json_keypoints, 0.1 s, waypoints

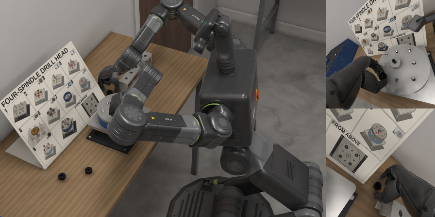R 543 -113 27, 0 0 -100, 99 -17 0, 24, tips 15 20 124, 15 74 126, 7 43 74, -10 40 66, -22 39 59. L 407 121 128, 0 1 -100, -95 -31 0, 18, tips 19 -29 124, 21 -64 125, 6 -60 125, -10 -43 56, -22 -42 51. Camera -45 1357 1391, 17 -71 -68, -97 -23 0
{"right": {"points": [543.3, -114.0, 147.0, 521.8, -109.7, 27.0, 565.1, -117.1, 27.1], "thumb": [14.5, 19.7, 124.4], "index": [14.8, 74.2, 125.5], "middle": [6.5, 43.1, 73.9], "ring": [-10.0, 40.5, 65.7], "little": [-21.6, 39.4, 59.1]}, "left": {"points": [406.9, 120.5, 247.6, 388.7, 115.3, 127.6, 424.6, 127.0, 127.6], "thumb": [18.5, -29.0, 123.6], "index": [21.3, -63.6, 125.2], "middle": [6.1, -59.8, 124.5], "ring": [-10.1, -42.7, 56.1], "little": [-21.7, -41.7, 51.1]}}

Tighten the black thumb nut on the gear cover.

{"right": {"points": [544.1, -113.7, 147.1, 521.7, -109.6, 27.2, 565.0, -117.4, 27.0], "thumb": [14.7, 19.5, 124.4], "index": [14.8, 74.6, 125.6], "middle": [6.5, 43.1, 74.0], "ring": [-9.9, 40.5, 65.3], "little": [-21.6, 39.4, 59.2]}, "left": {"points": [406.7, 120.6, 248.4, 395.9, 118.1, 128.3, 418.3, 123.4, 128.4], "thumb": [15.5, -63.1, 108.6], "index": [20.8, -43.7, 117.8], "middle": [5.7, -47.6, 118.9], "ring": [-10.6, -42.3, 56.5], "little": [-21.3, -41.7, 51.1]}}
